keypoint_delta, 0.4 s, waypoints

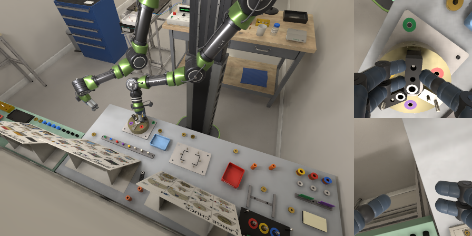R -613 857 718, 0 100 0, 82 0 -58, 50, tips 0 -34 131, 12 33 132, -12 33 132. L -258 866 623, 0 100 0, 10 0 -99, 15, tips 0 16 144, 12 -16 146, -12 -15 145. Base. Camera 1808, -4 81 58, 100 4 0

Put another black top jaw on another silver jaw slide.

R500500500496500502504500497t500500500i500500500m500501500 L499505500499500515502500486t500492497i500507497m500508497 B500500500
